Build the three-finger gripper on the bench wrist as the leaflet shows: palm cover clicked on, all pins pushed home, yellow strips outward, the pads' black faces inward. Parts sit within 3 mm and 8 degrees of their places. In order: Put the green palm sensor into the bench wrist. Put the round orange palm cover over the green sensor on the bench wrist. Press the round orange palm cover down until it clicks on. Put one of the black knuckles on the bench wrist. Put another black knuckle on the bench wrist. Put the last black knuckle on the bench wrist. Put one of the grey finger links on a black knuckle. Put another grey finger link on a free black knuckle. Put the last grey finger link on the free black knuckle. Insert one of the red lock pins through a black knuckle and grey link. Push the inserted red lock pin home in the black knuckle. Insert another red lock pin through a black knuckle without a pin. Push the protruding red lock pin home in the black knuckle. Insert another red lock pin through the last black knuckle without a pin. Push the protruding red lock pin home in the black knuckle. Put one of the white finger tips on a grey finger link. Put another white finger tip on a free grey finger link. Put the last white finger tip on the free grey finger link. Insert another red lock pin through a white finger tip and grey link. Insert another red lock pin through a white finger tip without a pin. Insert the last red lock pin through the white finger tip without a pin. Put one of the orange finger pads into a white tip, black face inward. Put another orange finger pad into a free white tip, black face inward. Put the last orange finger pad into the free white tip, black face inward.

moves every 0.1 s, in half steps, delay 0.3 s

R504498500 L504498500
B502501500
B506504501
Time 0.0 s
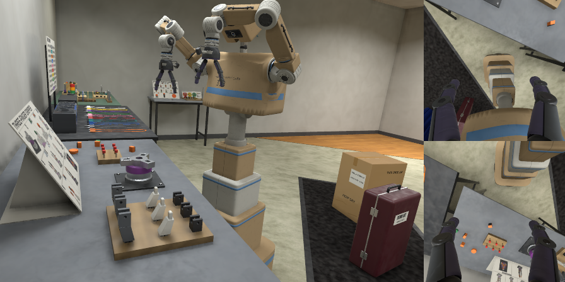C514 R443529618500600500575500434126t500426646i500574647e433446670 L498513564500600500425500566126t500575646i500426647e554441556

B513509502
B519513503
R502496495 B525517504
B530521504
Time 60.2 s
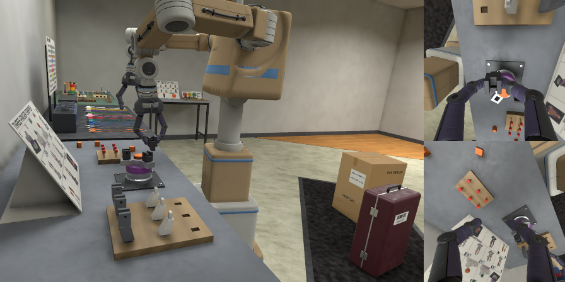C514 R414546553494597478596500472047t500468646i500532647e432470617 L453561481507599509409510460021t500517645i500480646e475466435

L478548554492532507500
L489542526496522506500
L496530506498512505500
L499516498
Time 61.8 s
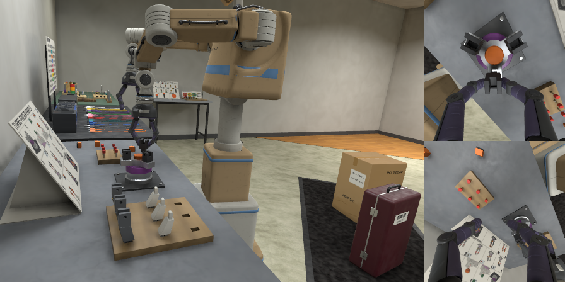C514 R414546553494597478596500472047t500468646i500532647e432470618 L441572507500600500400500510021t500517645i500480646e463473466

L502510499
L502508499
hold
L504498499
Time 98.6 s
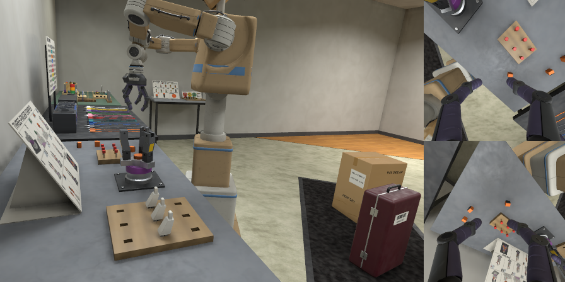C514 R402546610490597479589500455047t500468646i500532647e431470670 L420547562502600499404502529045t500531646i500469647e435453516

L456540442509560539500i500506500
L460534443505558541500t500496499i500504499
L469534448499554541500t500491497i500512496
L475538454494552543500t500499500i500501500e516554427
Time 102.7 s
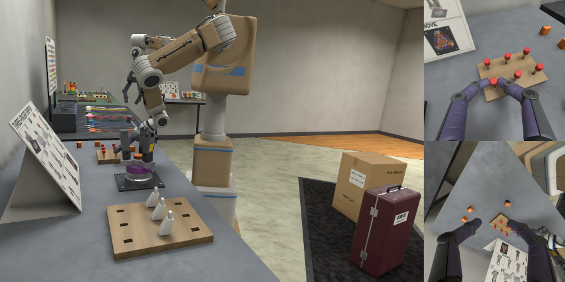C514 R402546610490597480590500455047t500468646i500532647e431470670 L405593545424564491488499599011t500513647i500485647e445506505

L500468500t500493498i500509497
L503458497
L503448492504500499500
L501436476509500496500
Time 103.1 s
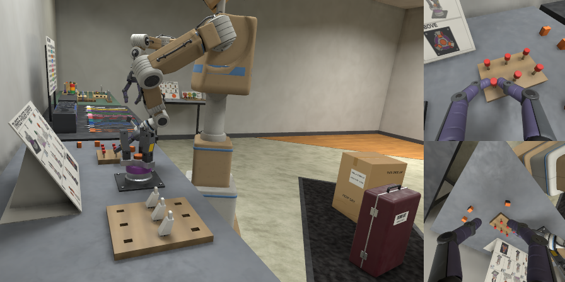C514 R402546610490597480590500455047t500468646i500532647e431470670 L405592545424564491488500599010t500512646i500486646e445506504

L497426454512500493500
L495426427518500491500
L492432404521498487500e523412379
L493442391526496483500e549404373
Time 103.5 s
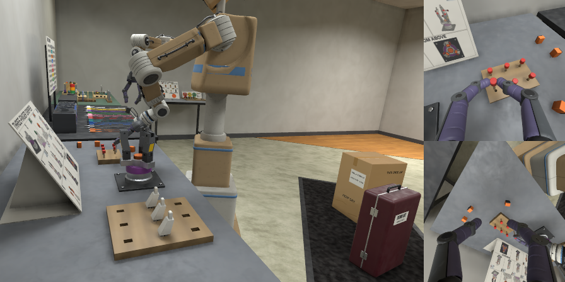C514 R402546610490597479590500455047t500468646i500532647e431470670 L405581543425566493488496599009t500512646i500486647e445503494

L497454385529496482500
L501464388532496479500
L502472396532496477500
L507480403531496475500
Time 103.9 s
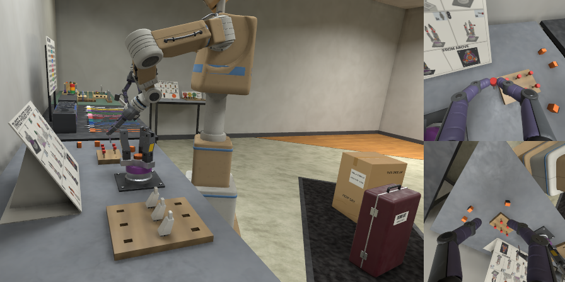C514 R402546610490597480590500455047t500468646i500532647e431470670 L403567524432573502485483597009t500512646i500486647e451486468

L515490408530496473500
L520500410531494470500
L527508410530492467500
L534516413530492462500
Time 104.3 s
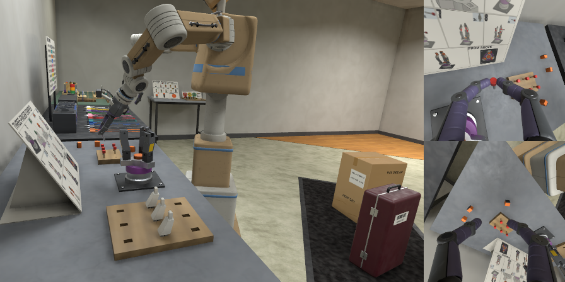C514 R402546609490597480590500455047t500468646i500532647e431470670 L403561501444581518478464591009t500512646i500486647e471474449

L543522423533492459500
L553530434532492457500
L564538445533492453500
L576542464531492449500
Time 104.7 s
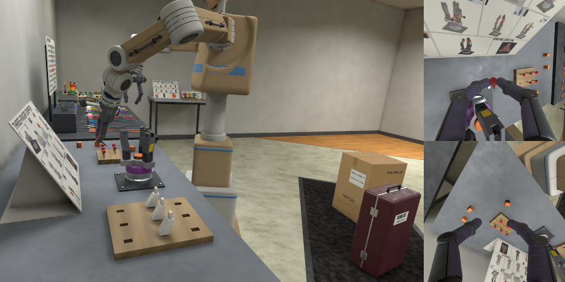C514 R402546609490597480590500455047t500468646i500532647e431470670 L409563482464586535462452579009t500511646i500486647e480472444

L581542483529494448500
L577534504523494450500
L564520520518496458500
L546510525512498470500
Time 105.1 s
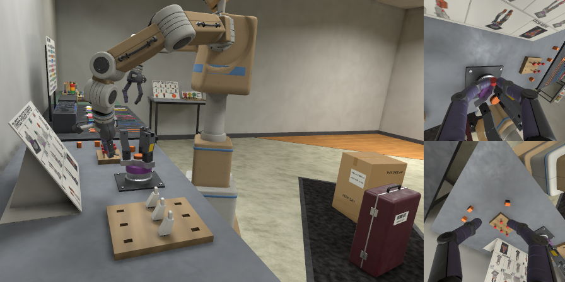C514 R402546609490597480590500455047t500468646i500532647e431470670 L423572469491583555440451564009t500511646i500486647e473477448

L528502521506500483500
L515498516503500492500
L506496509501500497500
hold
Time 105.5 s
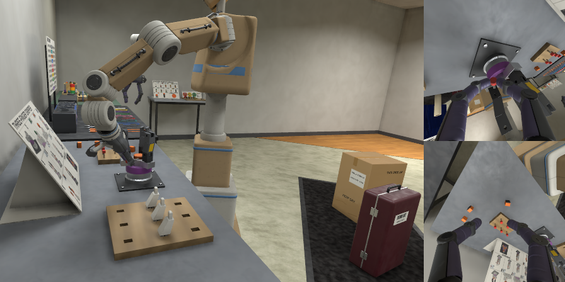C514 R402546610490597480590500455047t500468646i500532647e431470670 L436577471513574566425464555009t500511646i500486647e464485456

hold
hold
hold
hold
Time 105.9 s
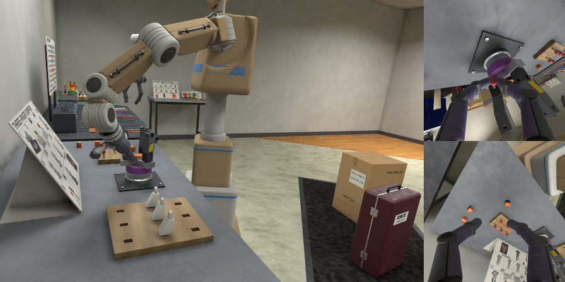C514 R402546610490597480590500455047t500468646i500532647e431470670 L438577473516572567424466555009t500511646i500486647e463486457

L504496505
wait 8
L507488508
L511480511
L509482512
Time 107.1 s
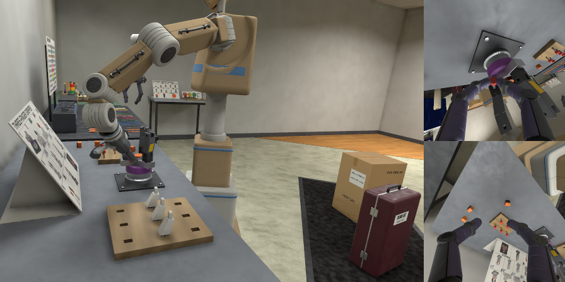C514 R402546610490597480590500455047t500468646i500532647e431470670 L438577473516572567424466555009t500511646i500486647e463486456

L508492510
L508494510
L509494512
L506496510
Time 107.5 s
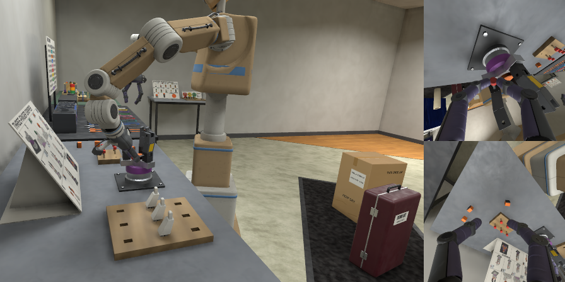C514 R402546610490597480590500455047t500468646i500532647e431470670 L439575475516572567424466555009t500511646i500486647e465483454

L505496507
hold
L504496505
hold
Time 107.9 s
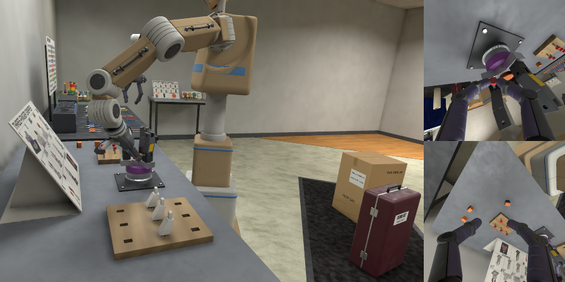C514 R402546610490597480590500455047t500468646i500532647e431470670 L440575476516572567424466555009t500511646i500486647e467482453

hold
hold
L507496508
L510498515
L511498517
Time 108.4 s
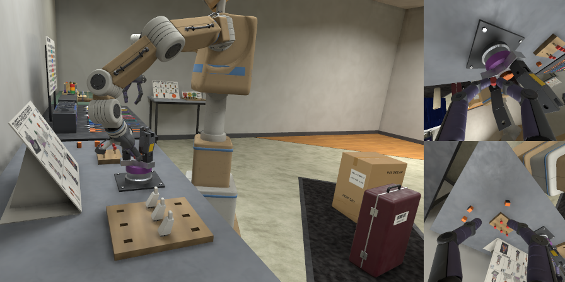C514 R402546610490597480590500455047t500468646i500532647e431470670 L441575477516572567424466555009t500511646i500486647e467482453

L510496513
L507496508
hold
hold
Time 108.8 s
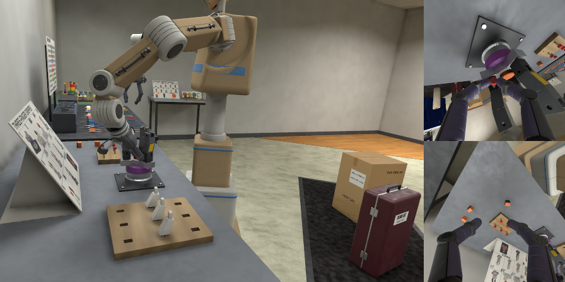C514 R402546610490597480590500455047t500468646i500532647e431470670 L442575479516572567424466555009t500511646i500486647e469482451

Lt500496498i500507498
Lt500499499i500502499
Lt500501500i500499500
Lt500503500i500497500
Lt500505500i500495500
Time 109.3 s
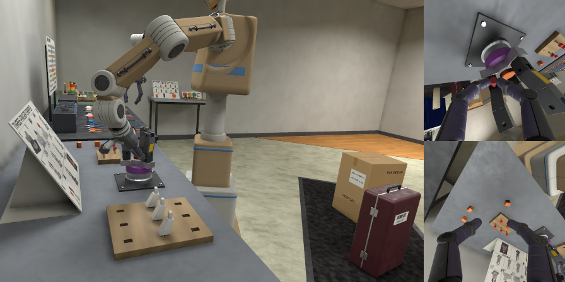C514 R402546610490597480590500455047t500468646i500532647e431470670 L442575479516572567424466555009t500511646i500486647e470482451

Lt500509500i500492500
Lt500507500i500496500
hold
L503496501t500501500
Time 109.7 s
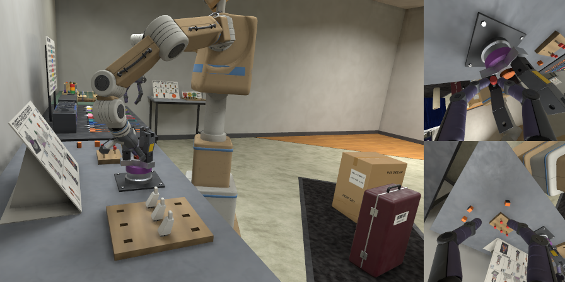C514 R402546610490597480590500455047t500468646i500532647e431470670 L442575479516572567424466555015t500515646i500483647e470482451

L498498494
L492498486
L495500481
L499504477
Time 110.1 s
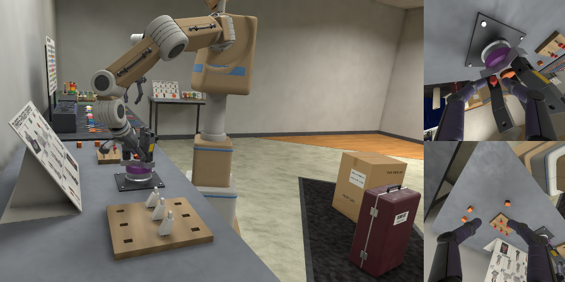C514 R402546610490597480590500455047t500468646i500532647e431470670 L442575479516572567424466555026t500522646i500479647e470482451

L512508480
L520510490
L520504503
L519498514
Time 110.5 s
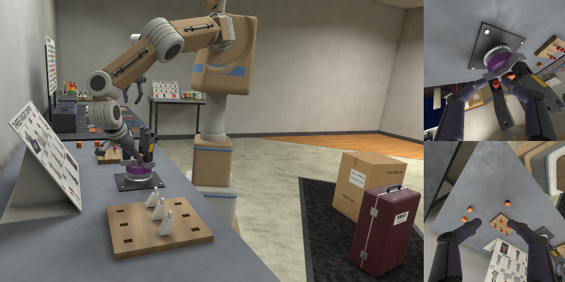C514 R402546610490597480590500455047t500468646i500532647e431470670 L441576475516572567424466555026t500522646i500479647e466484453

L516494518
L514494520
L513496521
L512496519
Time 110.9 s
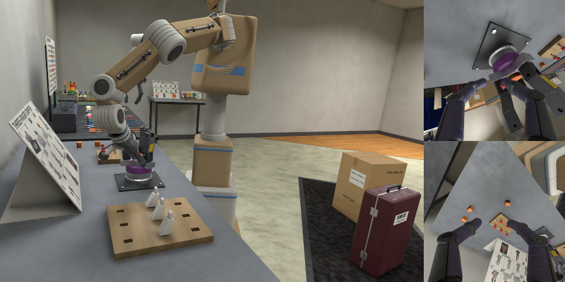C514 R402546609490597480590500455047t500468646i500532647e431470670 L444578474516572567424466555026t500522646i500479647e469484452

L510496515
L509496512
L507496506
hold
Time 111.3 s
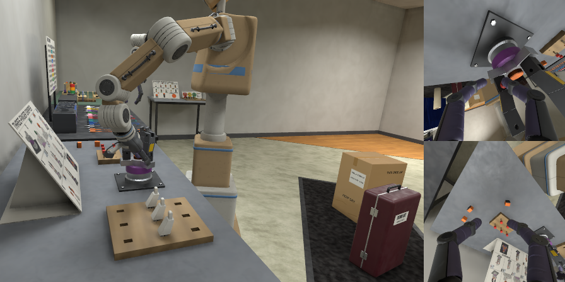C514 R402546610490597480590500455047t500468646i500532647e431470670 L447578478516572567424466555026t500522646i500479647e472483450

L499496498
L494496491t500499500
L491496488
L491496488
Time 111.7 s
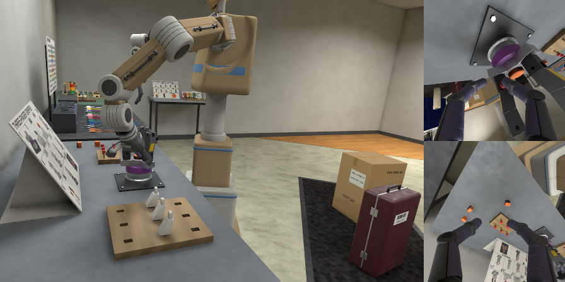C514 R402546609490597480590500455047t500468646i500532647e431470670 L448577479516572567424466555027t500522646i500479647e473482449

hold
L500496500
hold
hold
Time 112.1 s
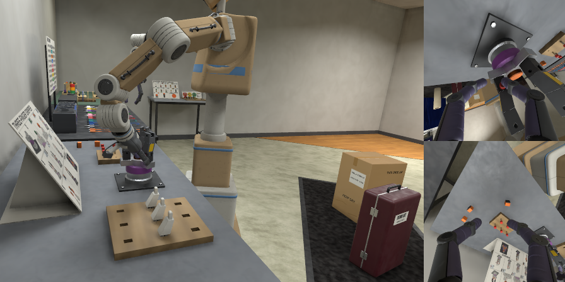C514 R402546610490597480590500455047t500468646i500532647e431470670 L446577476516572567424466555026t500521646i500479647e470483451

B500501503
B500507512
B499515524
B498523536
B497529548
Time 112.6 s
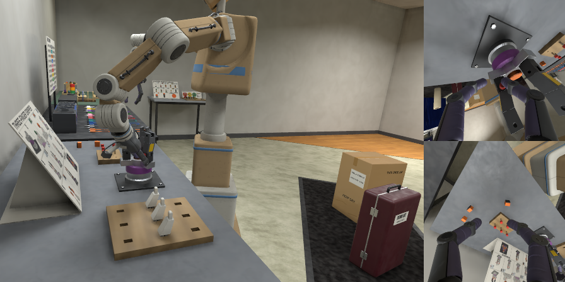C514 R402546609490597480590500456047t500468646i500532647e431470670 L446577475516572567423466555026t500521646i500479647e471483451

B496534557
B495540566
B495544572
B494545575
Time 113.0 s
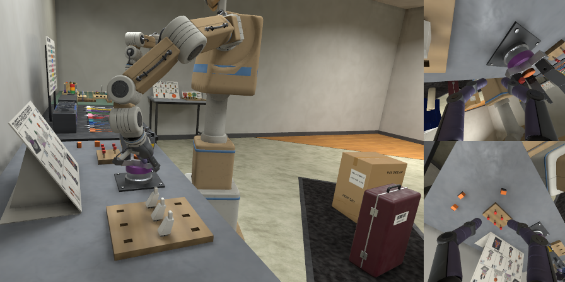C514 R401546589492597479594500465047t500468646i500532647e424470652 L458577460509572569418466546026t500521646i500479647e486483438

L503498501 B494545574
B495545573
B495544572
B495540566
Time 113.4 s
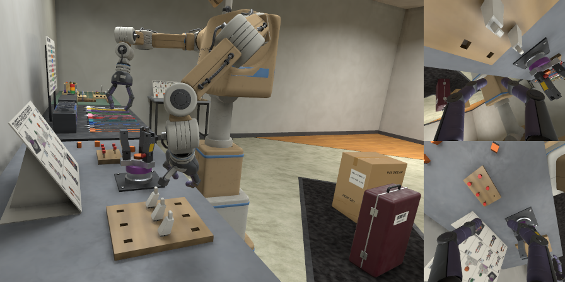C514 R406546547497597478599500486047t500468646i500532647e414470614 L489577433494572569410466528026t500521646i500479647e521483418

B496535557
B497528546
B497522536
B498514523
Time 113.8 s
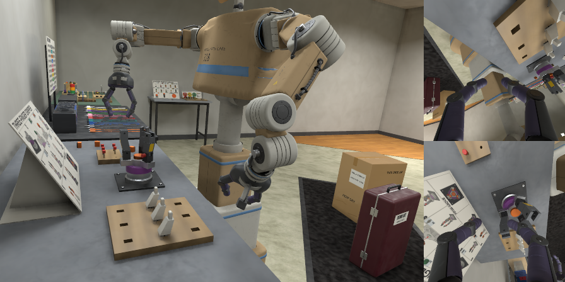C514 R419546507502597478600500508047t500468646i500532647e413470575 L525578414479572566406466508026t500521646i500479647e559483406

B500506510
hold
hold
hold
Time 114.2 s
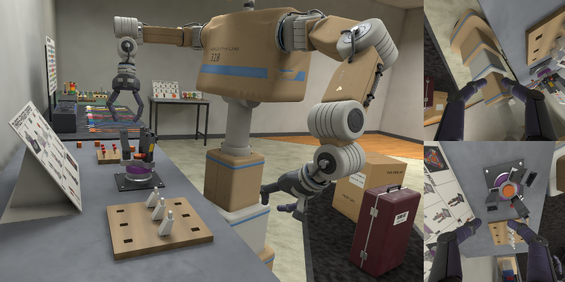C514 R430546488504597478598500518047t500468646i500532647e416470555 L545578407472572564406466498026t500521646i500479647e580483403

hold
R495502515504502499500t500506500i500495500e499494498
R481510533510504494500i500489500e496482506
R466522561517508489500t500506500i500494500e493476516 L498496505
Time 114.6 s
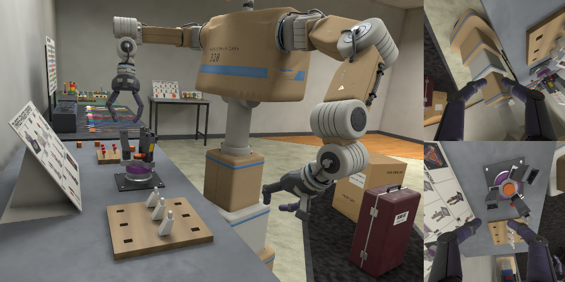C514 R430546488505597478598500519047t500468646i500532647e417470554 L546577407472572563406466497026t500521646i500479647e581483403

R455530587525512488500t500506500i500494500e494474517
R447532600531516486500t500505499i500495499e496472510
R447536605533518487500t500510497i500485496e497488503
R449536606531518492500t500504499i500494499e497496503
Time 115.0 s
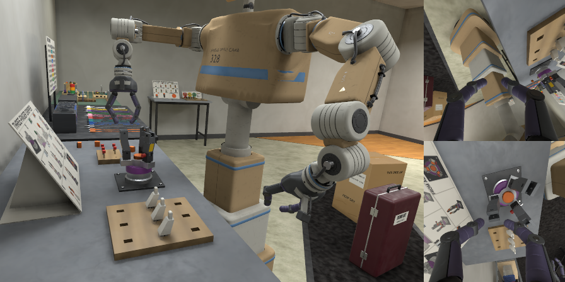C514 R426549495508599485599494515034t500474646i500524647e415467556 L546578407472572563406466497026t500521646i500479647e581483403

R455540608530518495500t500499501i500502501
R455542610528518500500
R457544608523518504500
R454548611518518508500
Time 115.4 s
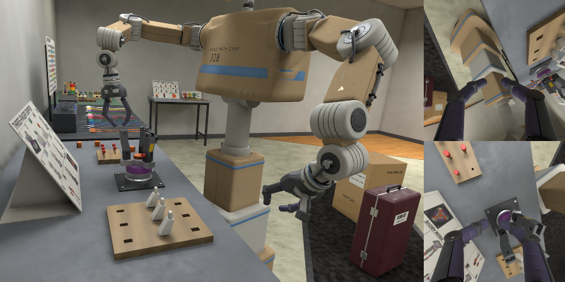C514 R415557517517598506599483500015t500483644i500514645e414464560 L546577407472572563406466497026t500521646i500479647e580483403

R453550609513518512500
R452552607510516513500
R454554602506514515500
R463556581502510516500
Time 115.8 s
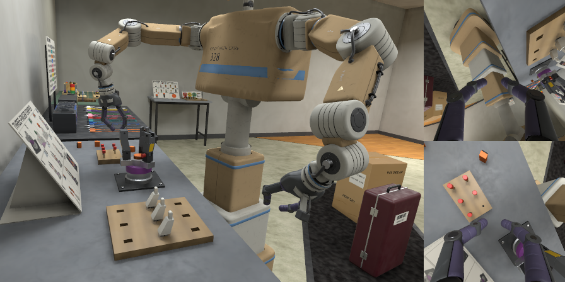C514 R405567541518596521597485483024t500479646i500520647e413469566 L546577407472572563406466497026t500521646i500479647e580483403

R473554562501508514500
R484542536499506509500
R494528517498502505500
R500512506
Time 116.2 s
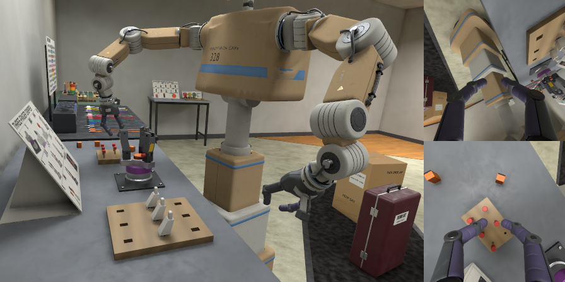C514 R396580562511596524596496472024t500479646i500520647e412476577 L546577408472572563406466497026t500521646i500479647e580483403

R501502504499500503500
hold
hold
hold
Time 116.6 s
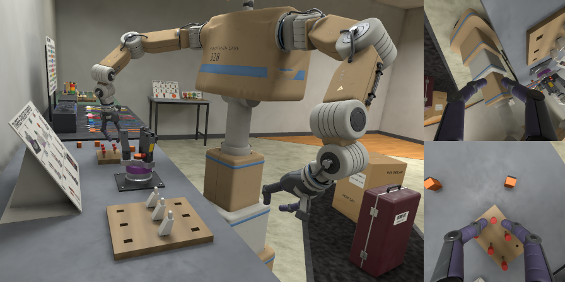C514 R393587567508597524595500469024t500479646i500520647e412480580 L545577407472572563406466497026t500521646i500479647e580483403

hold
R501508502
R501518502
R501522504e504526490
R502518506e504526494
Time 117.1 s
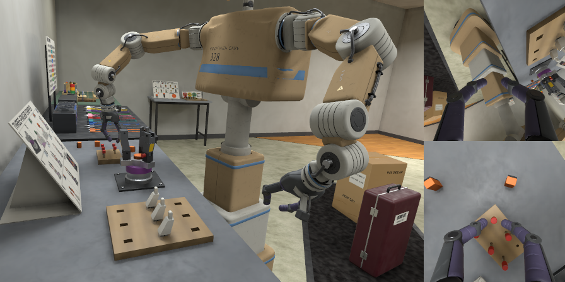C514 R393587567507597523595501469024t500479646i500520647e412480580 L546577407472572563406466497026t500521646i500479647e580483403

hold
R501500502
R501498502
hold
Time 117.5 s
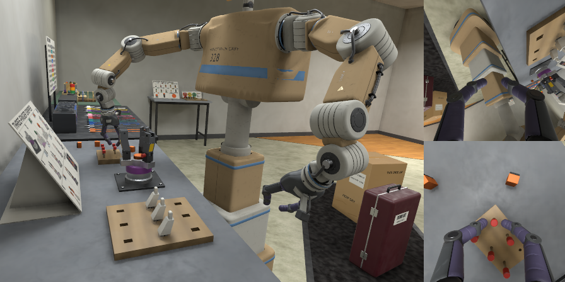C514 R393591567507597524595500469024t500479646i500520647e413485579 L546577408472572563406466497026t500521646i500479647e580483403

Rt500505500i500495500
R501498502
Rt500506500i500495500
R501498502t500505500i500495500
Rt500505500i500495500
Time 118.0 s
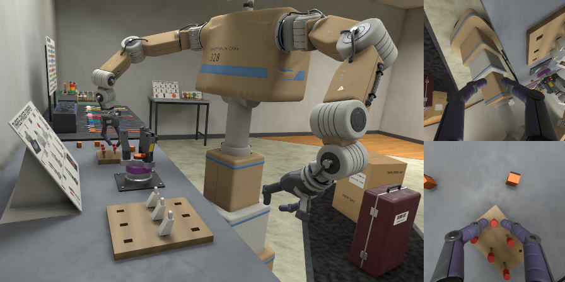C514 R393592568507597523595501469020t500482646i500518647e413485579 L546577407472572563406466497026t500521646i500479647e580483403

Ri500497500
Rt500503498i500495497
Rt500505497i500491496
R501496504
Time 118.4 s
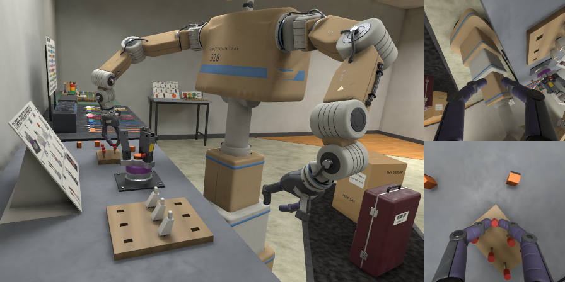C514 R393592567507597523595501469011t500487647i500514647e413485579 L546577407472572563406466497026t500521646i500479647e580483403

R501482502t500506498i500491497
R501468502
R503454501493500498500
R506442498485498495500
